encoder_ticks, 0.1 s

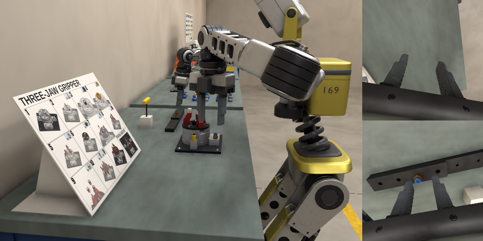R joints 95 69 -93 105 -92 85 -143, 449 -337 942, 13 0 -99, 1 100 0, 33. L joints 123 76 -99 136 -68 100 -59, 280 264 1029, 0 0 -100, -86 51 0, 50. Torso joints 380. Base. Camera 242 1135 1257, 13 -96 -26, -99 -13 0
3127,2828,991,3242,996,3013,419,33,3443,2908,923,3598,1276,3181,1381,50,380,0,0,2048

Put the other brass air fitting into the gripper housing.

3114,2827,985,3207,988,2993,386,34,3444,2908,923,3597,1276,3182,1381,50,380,0,0,2048
